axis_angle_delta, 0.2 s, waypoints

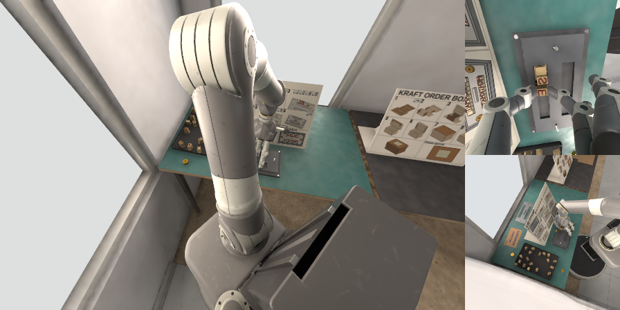R 271 -316 50, -6 10 -99, -48 87 12, 15, tips 0 -21 175, 30 96 176, 0 17 178, -30 94 176. Base. Head -42 54. Camera -5 107 679, 43 -40 -81, -68 -74 0

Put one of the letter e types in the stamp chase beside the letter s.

position: -0.4 0.0 -0.3; rotation: -0.80 -0.59 0.00 3.6; gripper: 0.1; thumb: 0.0 0.9 -0.3; index: 0.0 0.0 0.0; middle: 0.0 -1.4 -0.5; ring: 0.0 0.0 0.1
base: 0.0 0.0 0.0
head: 0.4 0.0
